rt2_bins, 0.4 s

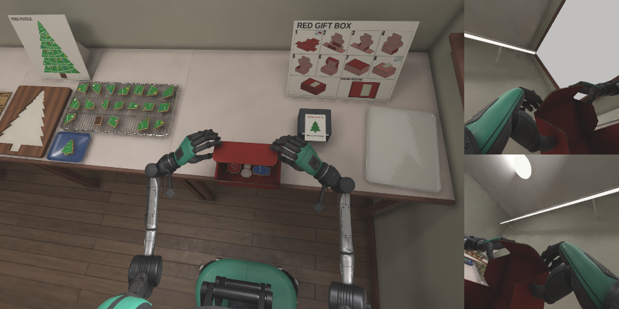R 584 -107 1000, 39 85 -36, 18 31 93, 46, tips 15 18 124, 21 80 125, 4 78 125, -12 72 122, -28 74 110. L 583 99 999, 41 -83 -37, -20 31 -93, 67, tips 15 -5 124, 21 -87 125, 4 -87 125, -12 -88 122, -28 -90 109. Base. Camera 267 -93 1764, 36 16 -92, 13 -98 -12

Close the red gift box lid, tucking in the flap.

0 121 128 122 128 114 128 134 128 126 128 128 128 128 128 128 128 128 128 128 128 128 128 122 128 123 129 113 128 79 128 128 128 128 128 128 128 128 128 128 128 128 128 128 128 128 128 128
